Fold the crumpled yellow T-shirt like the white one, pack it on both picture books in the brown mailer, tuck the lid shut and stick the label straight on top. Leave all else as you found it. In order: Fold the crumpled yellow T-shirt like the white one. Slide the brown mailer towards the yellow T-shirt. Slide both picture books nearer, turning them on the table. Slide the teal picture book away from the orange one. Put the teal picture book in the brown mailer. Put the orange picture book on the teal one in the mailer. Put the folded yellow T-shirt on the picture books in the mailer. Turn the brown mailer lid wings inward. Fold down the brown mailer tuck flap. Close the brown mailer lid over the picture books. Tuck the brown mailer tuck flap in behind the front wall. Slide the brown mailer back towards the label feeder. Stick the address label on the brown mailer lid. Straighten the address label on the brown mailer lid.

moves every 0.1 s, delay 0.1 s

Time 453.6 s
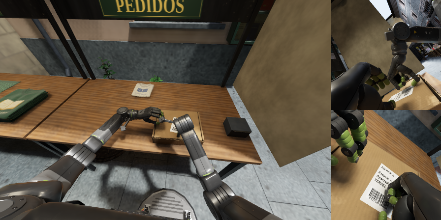C546 R519645344497600497524504597007t516517606i520535572m506543574r490540566l479539560e548630259 L490631352582556494444583504033t515477625i521429625m504429626r487428622l473426609e412612289

R502503501
Re497500498
R502503503
R502503503
R503504504500500500500
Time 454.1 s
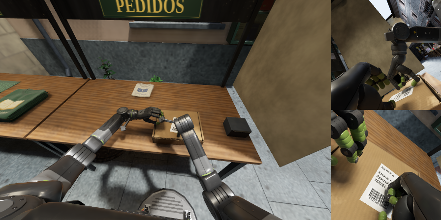C546 R520645345497600497524504597008t516517607i520535572m506543574r490540566l479539560e547629259 L490631352582556494444583504033t515477625i521429625m504429626r487428622l473426609e412612289

R503504504
R503504504
R503503503
R503503503
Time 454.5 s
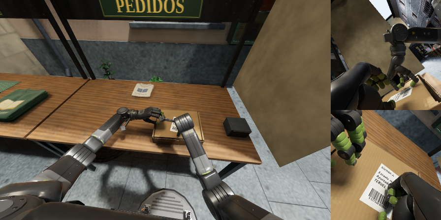C546 R520645346497600496524504597008t516517607i520535572m506543574r490540566l479539560e548629260 L490631352582556494444583504033t515477625i521429625m504429626r487428622l473426609e413612289

hold
hold
hold
L501497508500498503500t500496500i500502500m500503500r500503500l500503500
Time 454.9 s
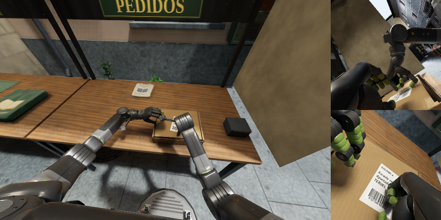C546 R520645347497600496524504597008t517516607i520535572m506543574r490540566l479539560e548629261 L490631352582556494444583504033t515477625i521429625m504429626r487428622l473426609e413612289

L500494516500496507500t500494500i500505500m500505500r500505500l500505500
L500489526500493511500t500494500m500506500r500505500e494483514
L501488532500492514500t500494500i500505500m500506500r500505500l500505500e493479517
L503488534500490516500t500495500i500505500m500506500r500505500l500505500
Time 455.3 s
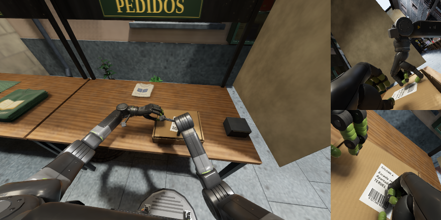C546 R520645347497600496524504597008t517516607i520535572m506543574r490540566l479539560e548629261 L490630358577564498436577500023t515472625i521433625m504434626r487433622l473431609e412610291

L506493533499489517500t500495500i500505500m500506500r500505500
L509497530498488516500t500495500i500505500m500506500r500505500l500505500
L512500529498488515500t500495500i500505500m500505500r500505500l500504500
L514502527497487514500t500496500i500505500r500505500l500504500
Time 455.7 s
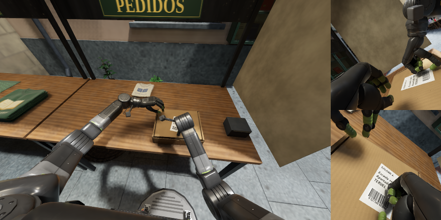C546 R520645347497600496524504597008t517516607i520535572m506543574r490540566l479539560e548629261 L491628371561579507422562489010t515466625i521439625m504442626r487439622l473436609e411602298

L516503526497487514500t500497499i500501500l500505500
L517504525497487514500t501491497i500504499m500503499
L519504525498487514500t500499500i500502500m500501500
L521506526498488512500e521480519
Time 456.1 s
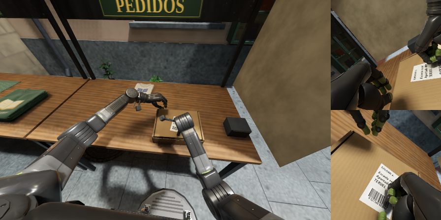C546 R520645347497600496524504597008t517516607i520535572m506543574r490540566l479539560e548629261 L496630381544589512415546473000t515459623i521443625m504445625r487443622l473442609e415596304

L522509528498490511500m500499500
L525515529499494507500
L526522527t500501500
L520527518
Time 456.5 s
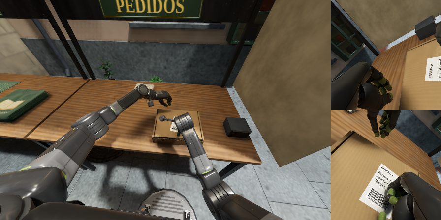C546 R520645347497600496524504597008t517516607i520535572m506543574r490540566l479539560e547629261 L504635392532594514414535463002t515462625i521444625m504444625r487443622l473442609e426590312

L511528508
L503525502
L501520500
L500512498
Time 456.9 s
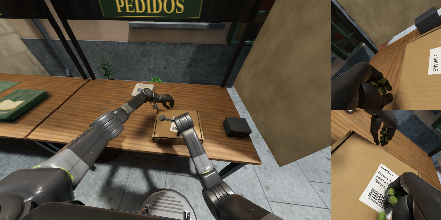C546 R520645347497600496524505597008t517516607i520535572m506543574r490540566l479539560e547629261 L507645395532594514414535463003t515462624i521444625m504444625r487443622l473442609e441591313

L501504497
L500500496
L500499496
L499500496
